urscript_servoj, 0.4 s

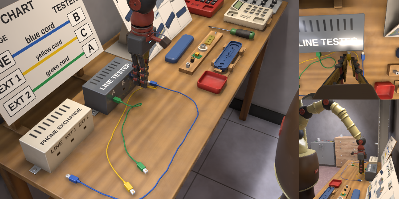R joints -1 34 30 81 0 34 5, 649 13 62, 0 0 -100, -6 -100 0, 13. Torso joints 305. Camera 254 766 716, 33 -68 -66, -90 -45 1
servoj([-0.0212, 0.5953, 0.5288, 1.4152, -0.0037, 0.5984, 0.0799])
rq_move(230)
set_torso([0.305])

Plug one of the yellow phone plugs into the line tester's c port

servoj([-0.0207, 0.6196, 0.5159, 1.3851, -0.0038, 0.6171, 0.0797])
rq_move(255)
